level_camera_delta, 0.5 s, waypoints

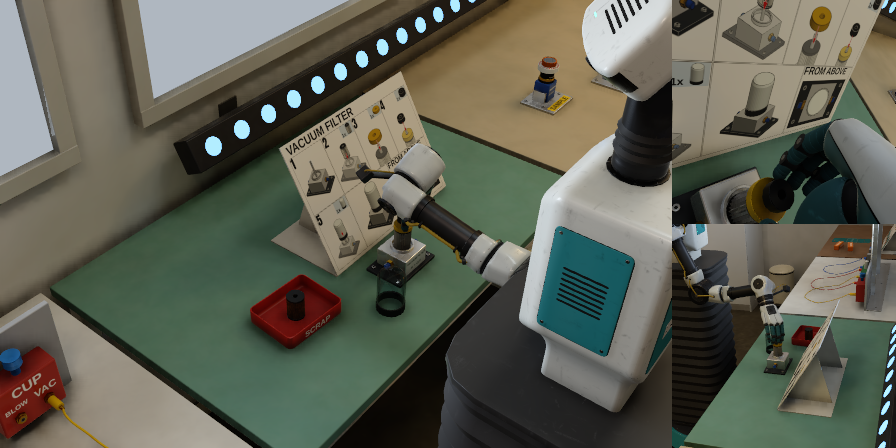R 139 1032 1324, 1 100 0, 1 0 100, 34, tips 15 22 124, 21 71 125, 4 71 126, -13 72 121, -28 74 110. Base. Camera 1161, 0 62 78, 100 0 0

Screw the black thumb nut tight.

R501499501500371501499t500500500i500500500m500500500r500500500l500500500
